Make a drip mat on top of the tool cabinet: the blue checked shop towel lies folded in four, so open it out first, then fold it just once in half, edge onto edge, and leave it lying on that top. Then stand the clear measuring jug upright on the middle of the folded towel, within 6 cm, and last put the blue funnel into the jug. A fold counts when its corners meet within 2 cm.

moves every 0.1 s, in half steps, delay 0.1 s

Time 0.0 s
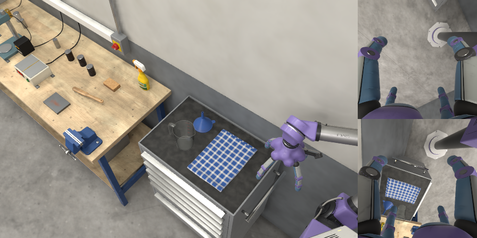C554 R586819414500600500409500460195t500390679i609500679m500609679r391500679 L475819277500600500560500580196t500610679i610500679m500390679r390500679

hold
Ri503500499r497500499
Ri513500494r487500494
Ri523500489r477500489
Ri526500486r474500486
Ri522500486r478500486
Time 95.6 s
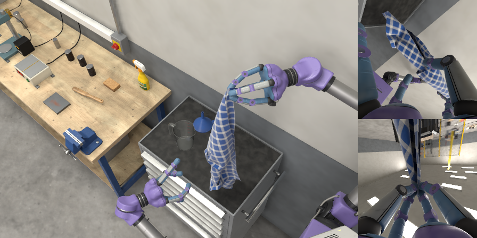C554 R532718431403502475514423438000t500491681i514502682m502510683r487498681 L482839410587509548451514586050t500535679i646500657m500466679r354500657

hold
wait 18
R500500500504500499500
R500500500512500502500
R500500500523500507500
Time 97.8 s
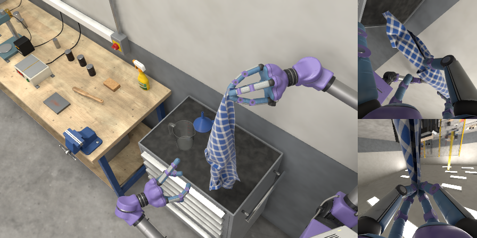C554 R532718431403503475514423437000t500491681i514502682m502510683r487498681 L482839410587509548451514586050t500535679i646500657m500466679r354500657

R500500500534498511500
R500500500546498512500
R500500500557498513500
R501500498566498516500
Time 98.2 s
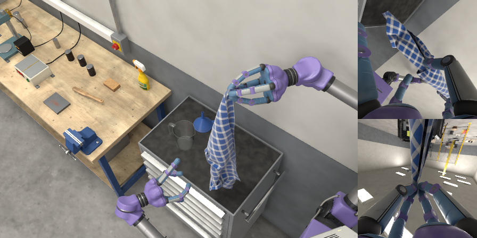C554 R532718431403503474519442421000t500491681i514502682m502510683r487498681 L482839410587509548451514586050t500535679i646500657m500466679r354500657

R500500500573498520500
R500498500583498523500
R500498500589498523500
R500500500591498524500
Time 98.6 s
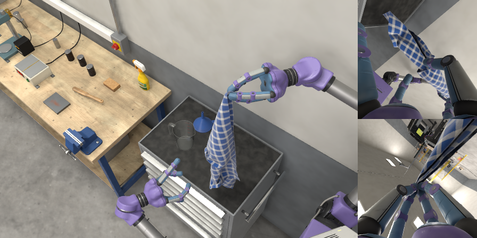C554 R532718431403503474525493404000t500491681i514502682m502510683r487498681 L482839410587509548451514586050t500535679i646500657m500466679r354500657

R500500500593498524500
R500500500593498524500
R500500500593498524500
R500500500593496524500
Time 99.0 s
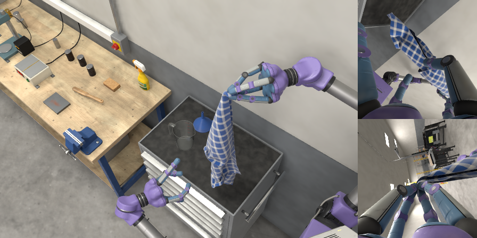C554 R532718431403503475522559422000t500491681i513502682m502510683r487498681 L482839410587509548451514586050t500535679i646500657m500466679r354500657

R500500500591496524500
R500500500587498523500
R500500500581498521500
R500500500574498518500
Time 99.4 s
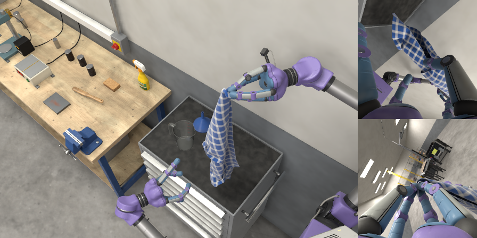C554 R532718431403503475509597477000t500491681i513502682m501510684r488498681 L482839410587509548451514586050t500535679i646500657m500466679r354500657

R500500500564498517500
R500500500552498514500
R502500501543498511500
R500500500531500507500
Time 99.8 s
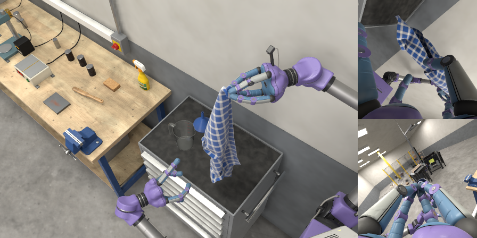C554 R532718431403503475496597524000t500491681i513502682m501510684r488498681 L482839410587509548451514586050t500535679i646500657m500466679r354500657

R500500500519500506500
R500500500510500503500
hold
hold
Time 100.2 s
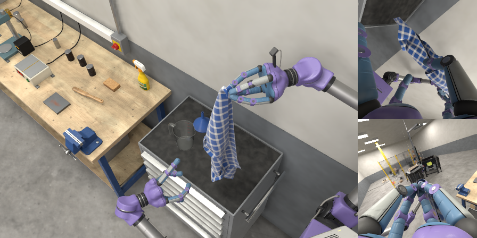C554 R532718431403503475492591540000t500491681i513502682m501510684r488498681 L482839410587509548451514586050t500535679i646500657m500466679r354500657

hold
hold
hold
hold
